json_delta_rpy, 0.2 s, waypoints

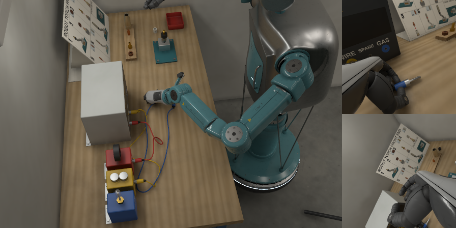R 565 -75 375, 67 70 -24, 47 -66 -59, 13, tips 17 27 106, 17 67 108, 6 43 74. L 566 57 -1, -6 -45 -89, -99 12 0, 3, tips 18 -33 107, 18 -59 108, 7 -43 74. Base. Camera 579 1054 1244, -4 -59 -80, -99 11 -3

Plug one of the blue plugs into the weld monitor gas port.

{"right": {"position": {"x": 0.0, "y": 0.1, "z": -0.2}, "thumb": {"thumb_x": 0.0, "thumb_y": -0.1, "thumb_z": 0.0}, "index": {"index_x": -0.3, "index_y": -0.1, "index_z": -0.2}, "middle": {"middle_x": 0.0, "middle_y": 0.1, "middle_z": 0.2}}, "left": {"position": {"x": 0.0, "y": 0.0, "z": 5.0}, "grip": 0.00, "thumb": {"thumb_x": 2.0, "thumb_y": -16.0, "thumb_z": -10.0}, "index": {"index_x": 4.0, "index_y": 17.0, "index_z": -11.0}, "middle": {"middle_x": 0.0, "middle_y": 0.0, "middle_z": -3.0}}}
